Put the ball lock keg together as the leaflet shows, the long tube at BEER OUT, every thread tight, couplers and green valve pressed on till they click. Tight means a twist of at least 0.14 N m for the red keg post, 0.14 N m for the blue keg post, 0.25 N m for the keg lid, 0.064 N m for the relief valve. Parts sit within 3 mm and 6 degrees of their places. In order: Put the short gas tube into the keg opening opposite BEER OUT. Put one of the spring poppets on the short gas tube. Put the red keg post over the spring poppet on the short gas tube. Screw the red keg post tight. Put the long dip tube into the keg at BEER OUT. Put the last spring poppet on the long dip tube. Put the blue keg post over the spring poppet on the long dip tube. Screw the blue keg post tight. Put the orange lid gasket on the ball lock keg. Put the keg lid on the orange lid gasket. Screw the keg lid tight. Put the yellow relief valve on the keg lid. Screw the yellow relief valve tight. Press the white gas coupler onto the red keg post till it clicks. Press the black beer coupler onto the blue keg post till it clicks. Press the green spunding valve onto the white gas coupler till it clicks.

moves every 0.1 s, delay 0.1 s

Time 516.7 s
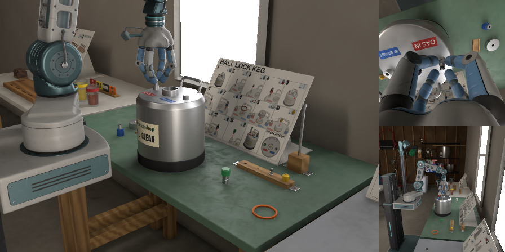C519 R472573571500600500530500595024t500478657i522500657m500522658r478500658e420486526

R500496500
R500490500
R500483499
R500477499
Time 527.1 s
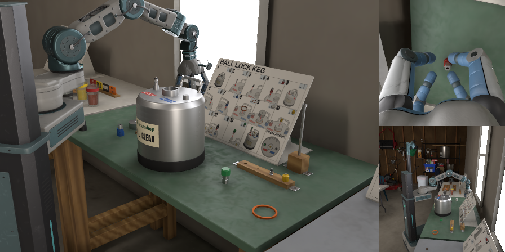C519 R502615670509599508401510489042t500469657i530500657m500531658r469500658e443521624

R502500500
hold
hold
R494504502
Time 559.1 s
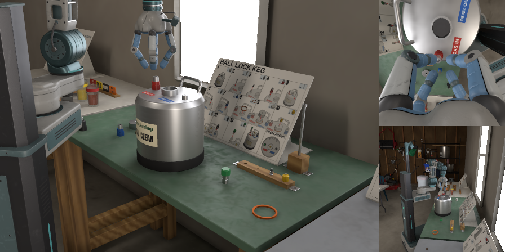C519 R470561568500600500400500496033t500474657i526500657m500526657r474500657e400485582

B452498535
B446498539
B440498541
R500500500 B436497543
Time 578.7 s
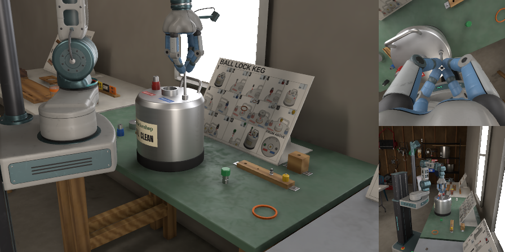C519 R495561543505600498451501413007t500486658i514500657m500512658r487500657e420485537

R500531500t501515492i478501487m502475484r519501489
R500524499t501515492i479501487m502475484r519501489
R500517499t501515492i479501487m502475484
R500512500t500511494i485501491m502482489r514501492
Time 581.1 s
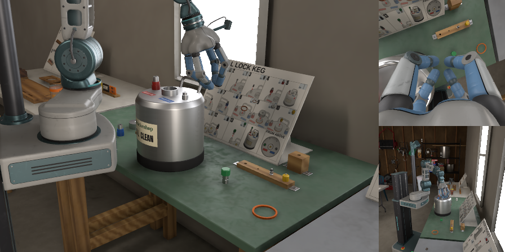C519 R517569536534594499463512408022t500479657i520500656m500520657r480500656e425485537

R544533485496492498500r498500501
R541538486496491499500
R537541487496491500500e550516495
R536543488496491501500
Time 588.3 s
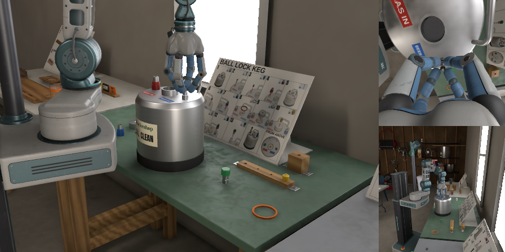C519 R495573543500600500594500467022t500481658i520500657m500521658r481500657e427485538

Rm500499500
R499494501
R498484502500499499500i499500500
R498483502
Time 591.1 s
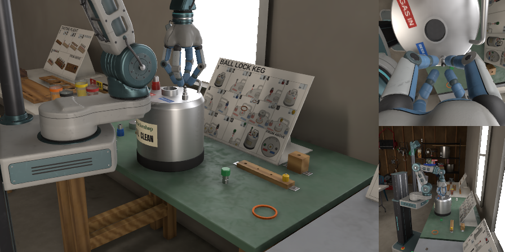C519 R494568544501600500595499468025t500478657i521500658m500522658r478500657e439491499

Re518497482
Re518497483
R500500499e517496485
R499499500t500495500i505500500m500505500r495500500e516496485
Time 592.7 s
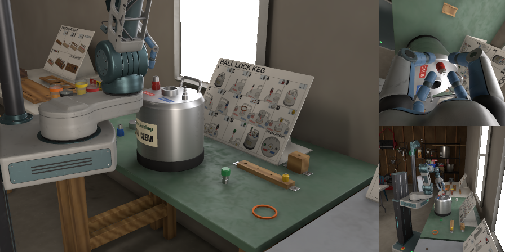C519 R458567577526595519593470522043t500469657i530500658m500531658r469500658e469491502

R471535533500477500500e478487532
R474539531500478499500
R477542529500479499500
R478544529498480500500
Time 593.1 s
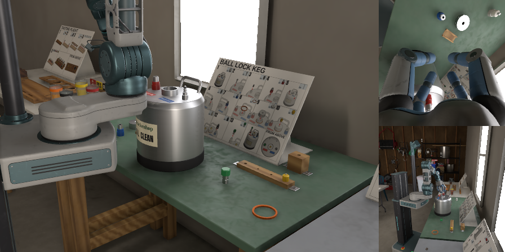C519 R446583590522594525581468550043t500469657i530500658m500531658r469500658e458485517

R481545528495481502500
R484545526489483507500e483514553
R487545525482485512500
R492540521482488512500
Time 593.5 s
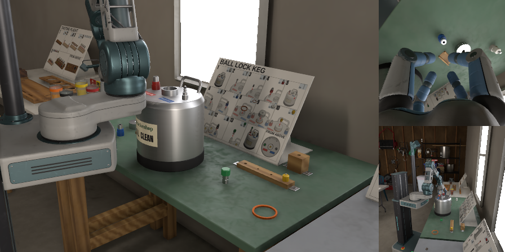C519 R437602602512598517566480573043t500469657i530500658m500531658r469500658e447488538

R494533517487491509500
R496522510493495505500
R499512505497497502500
R500505502500499501500
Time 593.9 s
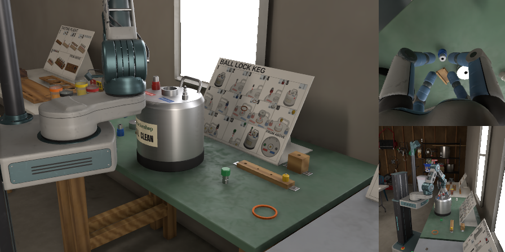C519 R434614607501600500558500581043t500469657i530500658m500531658r469500658e446497558

hold
hold
R500500500
hold
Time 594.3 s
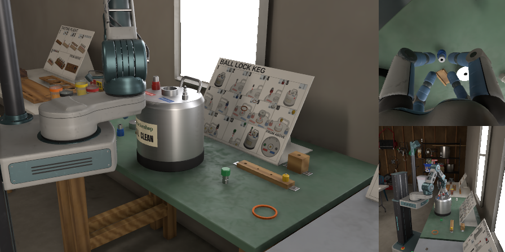C519 R434615608500600500558500582043t500469657i530500658m500531658r469500658e446497559

R501504500
R502509500
R503517500
R503523500t500502500i497500500m500497500r503500500
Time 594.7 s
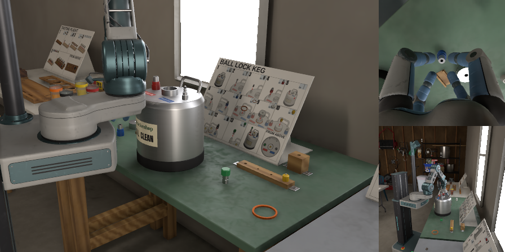C519 R434618608500600500558500581043t500469657i530500658m500531658r469500658e446498560

R502524499t500504500i494500500m500494500r505500500
R500522500t500504500r505500500
R500517500t500504500i494500500m500494500r505500500
R500511500t500504500i494500500m500494500r505500500
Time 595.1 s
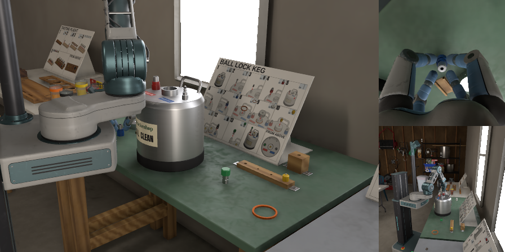C519 R435628608500600500558500581034t500473657i525500658m500526658r474500658e445503566

R500506499t500504500i494500500m500494500r505500500
Rt500504500i494500500m500494500r505500500
Rt500504500i494500500m500494500r505500500
Rt500504501i500500499m500494500r503500500
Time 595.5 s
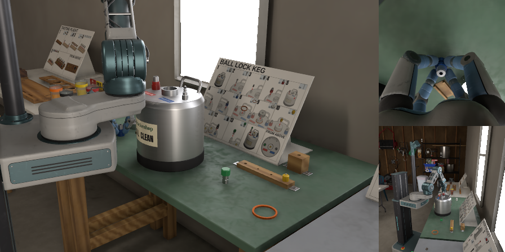C519 R435630608500600500558500581023t500478657i519500658m500519658r479500658e444505568

Rt500501500i496500499m500497499r503500499
Rt500506497i487500494m500489494r512500494
Rt500511493i479500489m500481488r520500489
Rt500514492i476500486m500477486r523500487
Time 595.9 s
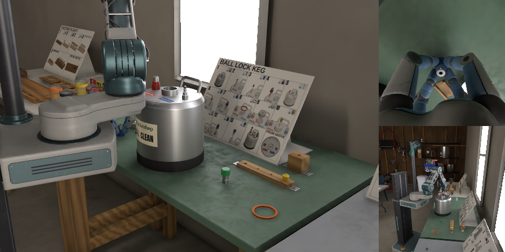C519 R435630607500600500558500581019t500479657i518500658m500517658r480500658e444505568

hold
R500493498501498500500i478500487m500479488
R500483496502496501500
R500471488508492502500
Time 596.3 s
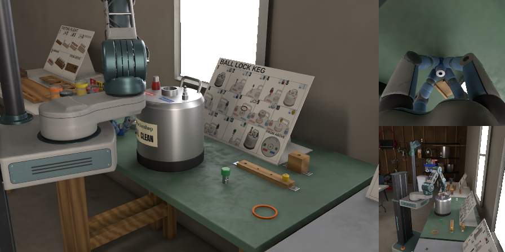C519 R435628607500600501556499583018t500480656i517500657m500516657r481500657e444504567

R502461480516488503500
R504455474520483502500
R505454471520480500500
R507455471515478498500e524481424
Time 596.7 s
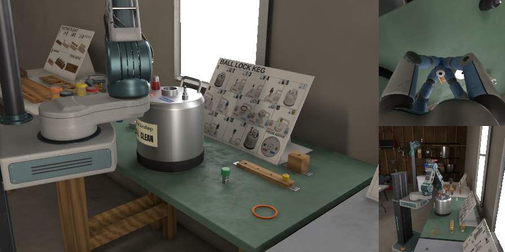C519 R436611599495597524539480590018t500480656i517500657m500516657r481500657e450492546

R509456471507476495500e524489429
R512456470502475492500e520494435
R514457471500474490500e516495441
R517459469500473489500
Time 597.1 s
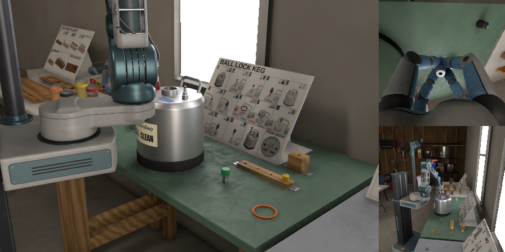C519 R440592586492594532503468595018t500480656i517500657m500516657r481500657e460486514

R520461468500472489500
R523464469499472489500
R526466468499472488500
R530469468499472487500i479499488r523499487
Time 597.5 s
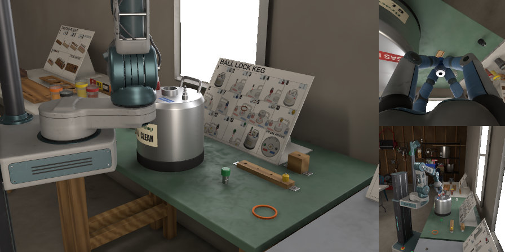C519 R449576573495595531460469586018t500480656i517500657m500516657r481500657e466486490

R533472468499473487500
R536475469499474487500
R539479470498475486500
R543484471494477487500
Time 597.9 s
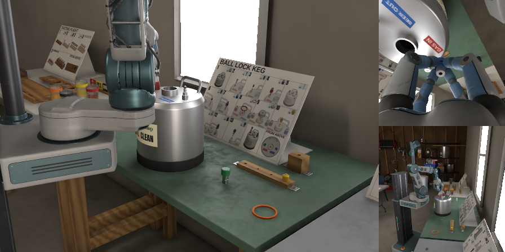C519 R464564559501595531425480563018t500480656i517500657m500516657r481500657e465489470

R545488473489478489500
R546494477484480494500
R546498480479483500500
R541502485481487503500
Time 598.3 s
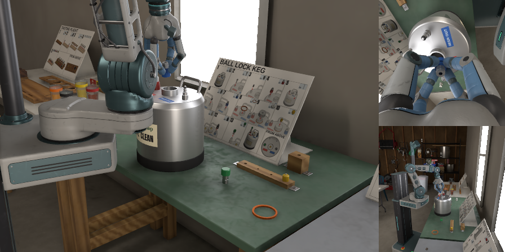C519 R483560548504599516407498538018t500480656i517500657m500516657r481500657e458488467

R532504489488491503500i479499488m499480488r523499487
R521503492494495501500i479499488m499480488r523499487
R511502496497498500500i479499488m499480488r523499487
R505501500i479499489m499480489r523499487
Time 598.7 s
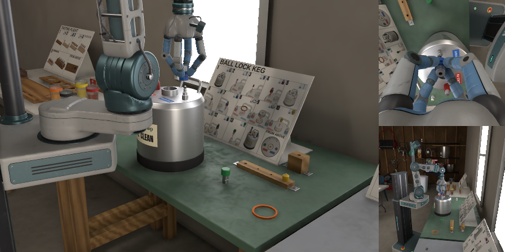C519 R494561543500600501404499526018t500480656i517500657m500516657r481500657e460485480

Ri479498489m499480489r523499487
Ri479498489m499480489r523498487
Ri479498488m499480488r523498487
R500500500i479498488m499480488r523498487
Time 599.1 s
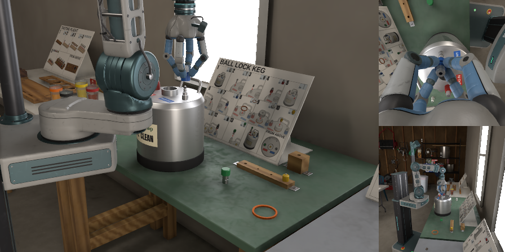C519 R495562543500600500403500526018t500480656i517500657m500516657r481500657e460485481

R500505500i479498488m499480489r523498487
R499511501i479498488m499480489r523498487
R499515501i479498488m499480489r523498487
R499516501i479498488m499480489r523498487
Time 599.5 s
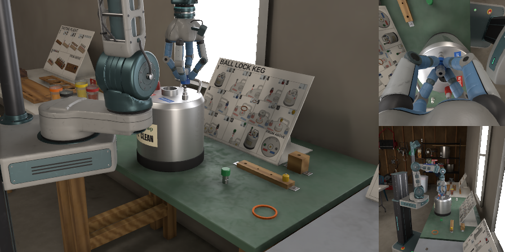C519 R495565543500600500403500526018t500480656i517500657m500516657r481500657e460485482

R500516500i479498488m499480488r523498486
R500516500i479498488m499480488r523498486
R500513500i479498488m499480489r523498487
R500510500i479498488m499480489r523498487
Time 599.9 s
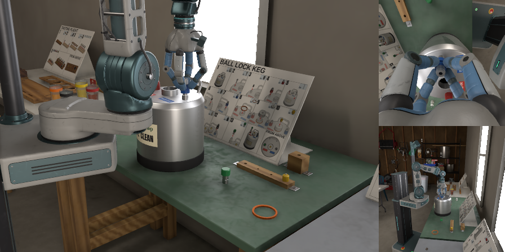C519 R495572544500600500403500526018t500480656i517500657m500516657r481500657e461485483

R500508500i479498488m499480489r523498487
R500507500i479498488m499480488r523498487
R500504500i479498488m499480488r523498487
Ri479498488m498480489r523498487
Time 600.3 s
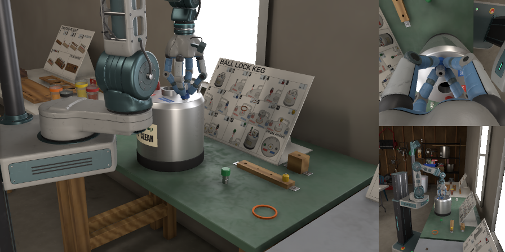C519 R495575543500600500403500526018t500480656i517500657m500516657r481500657e462485484

Ri479498488m498481489r523498487
Ri479498488m498481489r523498487
Ri479497488m498481489r523497487
R500501500500509500500i479497488m498481489r523497487
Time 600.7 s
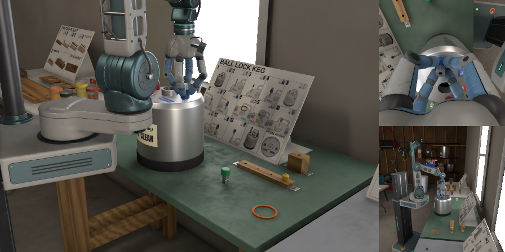C519 R495575543500600500403500526018t500479656i517500657m500516657r481500657e462485484

R500501501500523500500i479497488m498481489r523497487
R499501501500538500500i479497488m498481489r523497487
R499501502500549500500i479497488m498481489r523497487
R499501502500555500500i479497488m498481489r523497487
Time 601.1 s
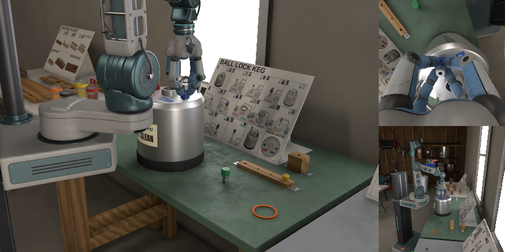C519 R495575544500600500422500562018t500479656i517500657m500516657r481500657e462485484

R499501502500557500500i479497488m498481489r523497487
R499501502500557500500i480497489m498481490r523497487
R499501503500557500500i480497489m498482490r523497487
R499501503500557500500i480497489m498482490r523497487
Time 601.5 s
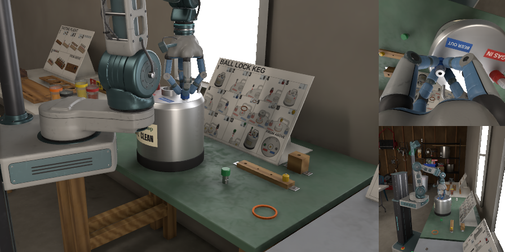C519 R495575544501600500493500600017t500479657i516500657m500515657r480500657e461485485

R500501503500557501500i480497489m498482490r524497487e502500502
R500501503501556501500i481497489m498482490r524497487
R500501503501556500500i481497489m498482490r524497486
R500501503500557500500t500514493i481496489m498482490r524497486
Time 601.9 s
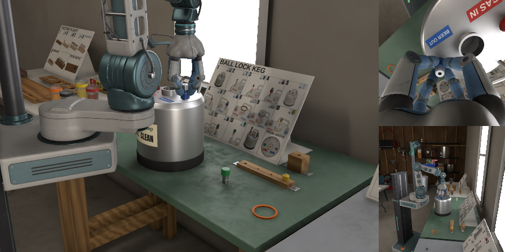C519 R496575545500600500569500572017t500479656i516500657m500515657r480500657e461485486

R500501503500557500500i481496489m498482490r524497486
R500501502501557500500i482496490m498482490r525496486
R500501502501556500500i482496490m497482490r525496486
R500501502501556500500i482496490m497482490r525496486
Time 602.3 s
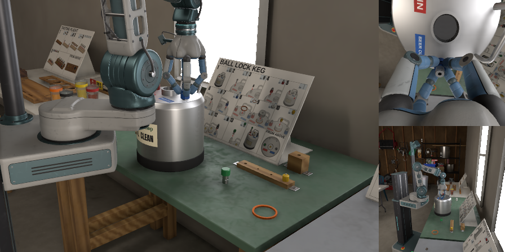C519 R496575544500600500600500496017t500480656i515500657m500516657r479500657e460486487

R501501502500557500500i482496490m497482490r525496486
R500501502500557500500i482496490m497482490r525496486e497500503
R500501502501557500500i482496490m497482490r525496486
R500501502501557499500i482496490m497482490r525496486
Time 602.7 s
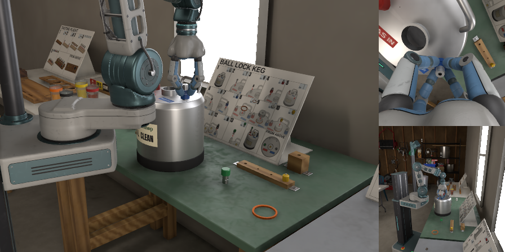C519 R496576544500600499564500423017t500480656i515500657m500516657r479500657e458486489

R500501502500556499500t499513494i484497492m497484491r523497488
R500501502500549500500t500506497i493498496m499492496r511498495
R500501502501539500500t500499500i500500499m500501500r499500500
R500501503501521499500t500497500i502500500m500502500r497500500
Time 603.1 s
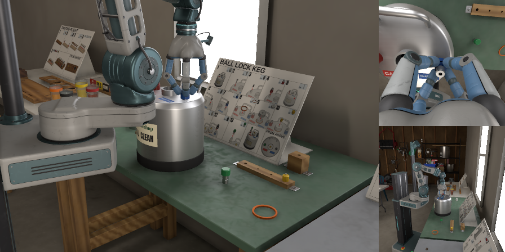C519 R496575543499600499494499400018t500480656i516500657m500517657r479500657e455487490

R498501504500503499500t500495500i504500500m500503500r496500500
R498501504500484500500t500496500e505499497
R498501502500469500500t500499500e508498495
R500501501500456500500t500502500i500500499m500499499
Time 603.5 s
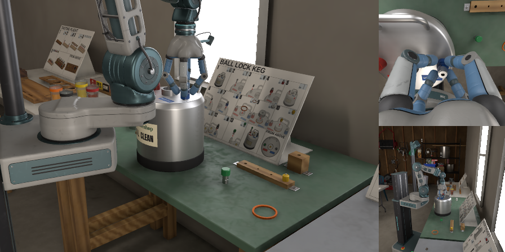C519 R495576544500600500498500400028t500475656i521500657m500523658r475500657e455487490

R500500501501448500500t500502500m500498498
R500500501501444500500
R500500500500443500500m500497498
R500500500500442500500m500497499
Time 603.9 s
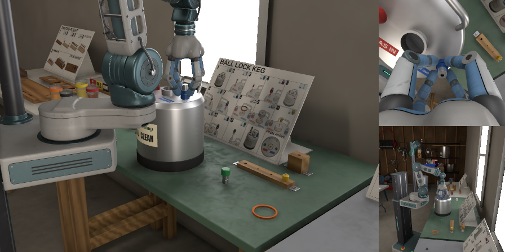C519 R495576544500600500568500427026t500477656i521500656m500522657r475500657e457486488

R500500500500442501500m500497499
R500500500500443500500
R500500500500443500500
R500500500500443500500
